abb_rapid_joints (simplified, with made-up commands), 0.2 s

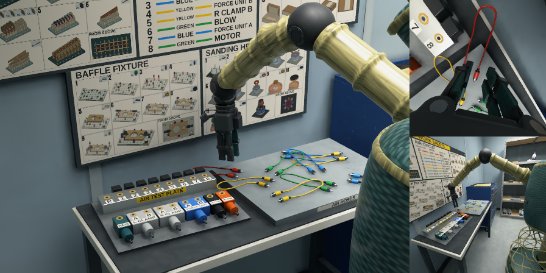R joints 122 -8 -11 71 15 -56 145, 909 -224 90, -7 -3 -100, 45 -90 -1, 31. Torso joints 534. Base. Camera -415 921 931, 72 -57 -41, -63 -78 -2
MoveAbsJ [121.8,-8.0,-11.4,71.5,15.0,-55.8,144.8], v10, fine, tool0;
g_MoveTo 31.1;
Set_torso [533.6];
Set_base [0.0,0.0,0.0];

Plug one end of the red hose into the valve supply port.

MoveAbsJ [121.0,-7.9,-11.5,71.0,15.0,-55.6,144.7], v20, fine, tool0;
